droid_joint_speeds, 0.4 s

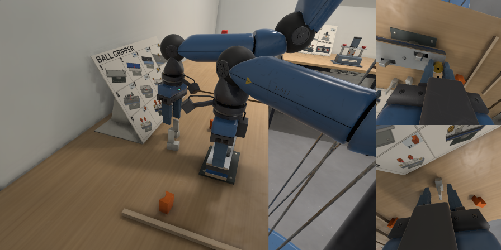R joints -13 15 70 0 -85 27, 511 -119 73, 0 0 -100, -25 -97 0, 42. L joints -35 -10 103 0 -93 -144, 319 51 93, 0 0 -100, -2 100 0, 25. Torso joints 838. Base. Camera 292 459 426, 23 -82 -52, -95 -30 6

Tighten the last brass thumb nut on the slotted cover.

[0.00, 0.00, 0.00, 0.00, 0.00, 0.00, 0.55, 0.00, 0.00, 0.00, 0.00, 0.00, -0.01, 0.56, 0.000, 0.000, 0.000, 0.000]
